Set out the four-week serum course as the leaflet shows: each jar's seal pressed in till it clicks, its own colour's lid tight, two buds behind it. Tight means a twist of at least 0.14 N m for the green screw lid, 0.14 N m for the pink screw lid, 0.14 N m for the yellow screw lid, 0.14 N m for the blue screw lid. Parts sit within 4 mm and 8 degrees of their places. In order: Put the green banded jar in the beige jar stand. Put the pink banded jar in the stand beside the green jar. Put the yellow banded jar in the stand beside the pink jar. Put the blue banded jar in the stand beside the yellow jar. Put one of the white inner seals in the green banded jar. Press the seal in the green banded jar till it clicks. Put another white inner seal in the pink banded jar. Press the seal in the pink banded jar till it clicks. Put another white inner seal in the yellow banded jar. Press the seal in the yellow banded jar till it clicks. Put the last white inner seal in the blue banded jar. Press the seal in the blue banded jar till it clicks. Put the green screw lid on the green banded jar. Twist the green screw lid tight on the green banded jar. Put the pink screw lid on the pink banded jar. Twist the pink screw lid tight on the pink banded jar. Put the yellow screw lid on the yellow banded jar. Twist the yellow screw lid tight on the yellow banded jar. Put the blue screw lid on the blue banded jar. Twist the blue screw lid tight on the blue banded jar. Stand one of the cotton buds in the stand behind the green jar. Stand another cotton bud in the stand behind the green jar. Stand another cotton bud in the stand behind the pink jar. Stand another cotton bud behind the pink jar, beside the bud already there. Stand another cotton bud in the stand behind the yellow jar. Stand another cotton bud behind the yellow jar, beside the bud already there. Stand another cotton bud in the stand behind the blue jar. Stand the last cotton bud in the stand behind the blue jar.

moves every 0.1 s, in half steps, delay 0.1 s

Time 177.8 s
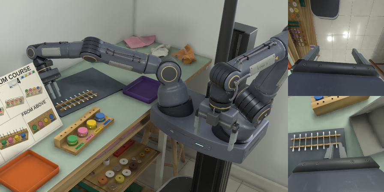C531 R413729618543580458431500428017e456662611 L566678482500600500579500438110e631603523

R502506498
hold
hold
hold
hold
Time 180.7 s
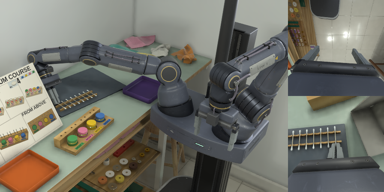C531 R413735618543580458431500428004e456666612 L566678482500600500579500438110e631603523

R513418491e513448481
R523422487504500506500e522428463
R533446486511498515500e538412442
R545468483517496523500
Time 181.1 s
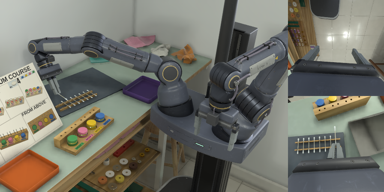C531 R416721615540582460431499428004e459654607 L567678482500600500579500438110e631602523

R555482481520494525500
R560488476522494527500
R558492472522494529500
R550494467522494529500
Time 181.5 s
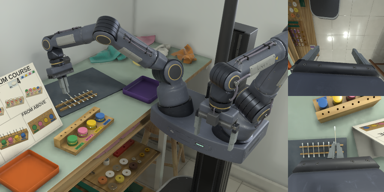C531 R427717610524594474434496425004e473632593 L567678482500600500579500438110e631603523

R543490461522494529500e590436448
R529486456522496527500
R517486449522496527500
R508488442520496529500
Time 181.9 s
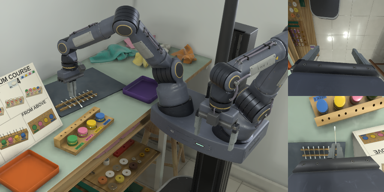C531 R435715600501600493438495422004e496616579 L567678482500600500579500438110e631602523

R498488436520494529500
R490486429522494529500
R489482427522496529500
R490480429520496529500
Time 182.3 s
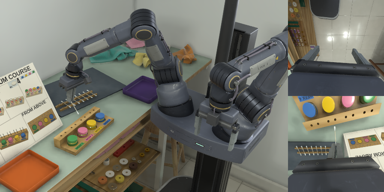C531 R433713587482598507442495419004e508615568 L567678482500600500579500438110e631602523

R492482431520494529500
R492484433520494529500e571552420
R494482433520496529500
R496482432520496529500
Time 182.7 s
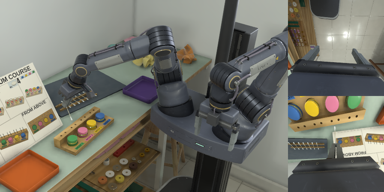C531 R431709571460589521446496416004e523623552 L567678482500600500579500438110e631602523

R494484432522494529500
R492484431522494529500
R494484435520496527500
R497494446516496525500
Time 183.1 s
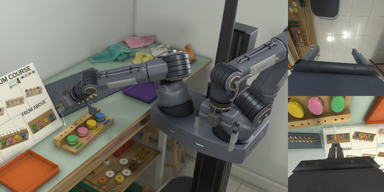C531 R429705556441574533450499413004e538640537 L567678482500600500579500438110e631602523

R500514464511496517500
R499524482505498508500
R498520494
R500512500
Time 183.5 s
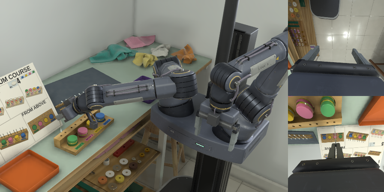C531 R429708549433565537452500413004e545654531 L567678482500600500579500438110e631602523

R500504502500500500500
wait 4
R500500504
hold
R500500504
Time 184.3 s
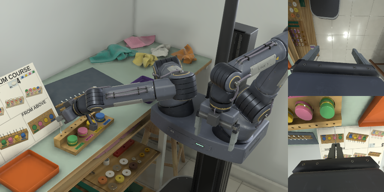C531 R429709549433564537452500413004e545655530 L567678482500600500579500438110e631602523

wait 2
R498506504
R498510506
R500512504
R500508502
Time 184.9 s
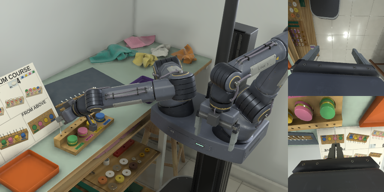C531 R429711549433565537451500413004e544656530 L567678482500600500579500438110e631602523

R500506502
R500506502
R502508502
R500506502
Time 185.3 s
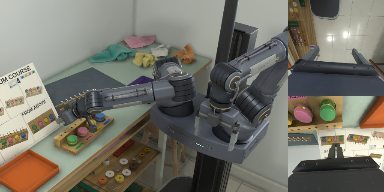C531 R428712549433564537452500413004e544657530 L567678482500600500579500438110e631602523

R500502502
hold
hold
R500510504
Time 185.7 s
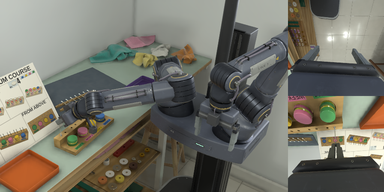C531 R428713549433565537452500413004e544657530 L567678482500600500579500438110e631602523

R498522504500500498500
R498528502
R500528502498500498500
R500522502
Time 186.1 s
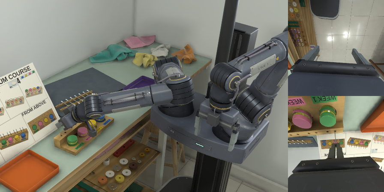C531 R428718549434565537451500413004e543659529 L567678482500600500579500438110e631602523

R500512502
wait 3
R500498502500500500515
R500498502500500500509
hold
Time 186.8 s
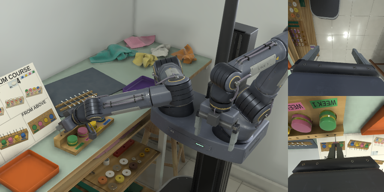C531 R428721549434566537451500413004e542660529 L567678482500600500579500438110e631602523

hold
hold
hold
R506496500
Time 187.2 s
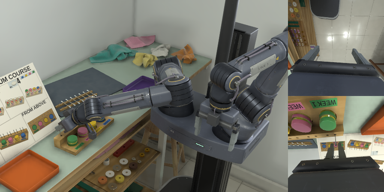C531 R428721549434566537451500413013e542660529 L567678482500600500579500438110e631602523

R512488497
R519482491
R523478489
R520480505496500496504
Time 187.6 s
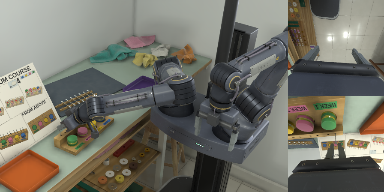C531 R431718548434566537452500413013e544659529 L567678482500600500579500438110e631602523

R510486531491502487500e485450515
R502492556485504479500e458426525
R501492572482504473500e439400544
R505492578480504471500e430392560
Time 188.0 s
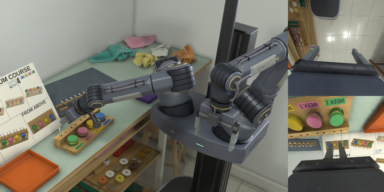C531 R433715555443576532450499413017e542648533 L567678482500600500579501438110e631602523

R507492577478506471500e428400568
R505494574478506471500e425414573
R501494574478506471500e423430577
R501494574478506471500
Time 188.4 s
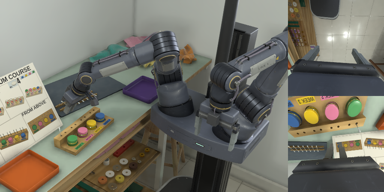C531 R434714572462591520446496416017e527626548 L567678482500600500579500438110e631602523

R505492576478504469500
R505490578480504469500
R501490578480506471500
R497492578478506471500
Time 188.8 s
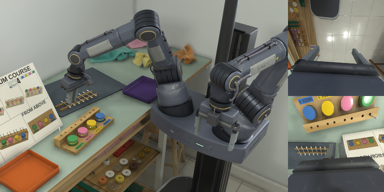C531 R435712588485599505442495419017e511615566 L567678482500600500579500438110e631602523

R493498574478506471500
R490504565480506471500
R484508561478504471500
R476512555478504471500
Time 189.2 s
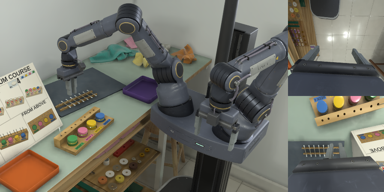C531 R433713603507599489437496422017e495615582 L567678482500600500579500438110e631602523

R469518554478506471500e401574542
R463524552478506469500
R459528549478506471500
R459532545478506471500
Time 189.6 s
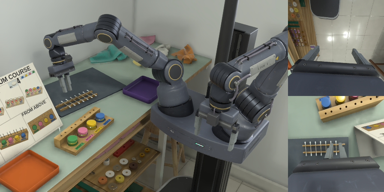C531 R424718616531590470433498425017e469636597 L567678482500600500579500438110e631602523

R463536540480506471500
R472542532483504477500
R485548521491502489500
R493542510496502498500
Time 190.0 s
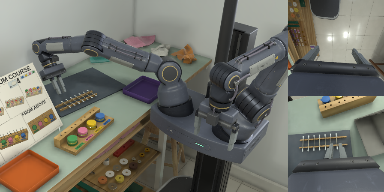C531 R418726622544580459431500427017e459653609 L566678482500600500579500438110e631602523

R498526504
R500512502
R502502500
hold
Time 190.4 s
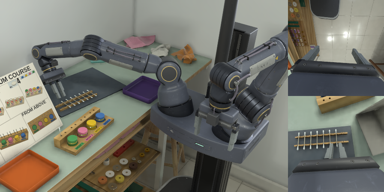C531 R417731623544579458431500428017e457660612 L567678482500600500579500438110e631602523

hold
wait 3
R504498498
hold
R504496498
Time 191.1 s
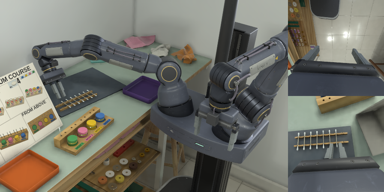C531 R417731623544580458431500428017e457659612 L567678482500600500579500438110e631602523

hold
hold
R500512498
R498524494500498500500
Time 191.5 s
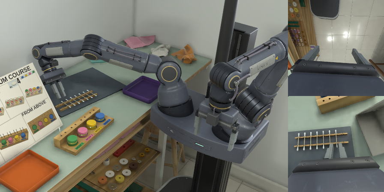C531 R418731623544580458431500428017e457659612 L567678482500600500579500438110e631602523

R500526494
R502520498
R504512500
R504506500
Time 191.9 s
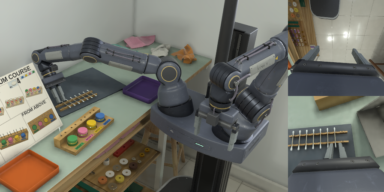C531 R417737622544579458431500427017e456662612 L567678482500600500579500438110e631602523

R502504500
hold
hold
R502500502500500502483
hold
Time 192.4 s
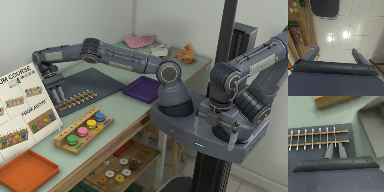C531 R417737622544579458431500427017e456663612 L567678482500600500579500438110e631602523

hold
hold
hold
hold
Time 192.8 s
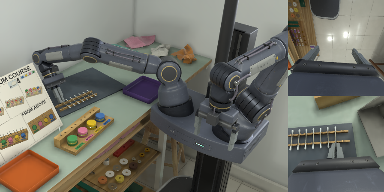C531 R417737622544580458431499427004e456663612 L567678482500600500579500438110e631602523

R502496498
R502478500
R502452500
R508428497e511460487
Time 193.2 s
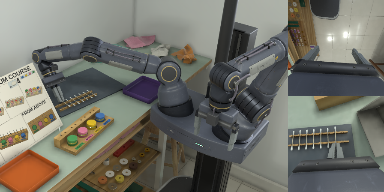C531 R417734622543580458431499427004e456662612 L566678482500600500579500438110e631603523

R519420489502500500500
R525434482507498508500
R531458480515496519500
R538474476518496525500
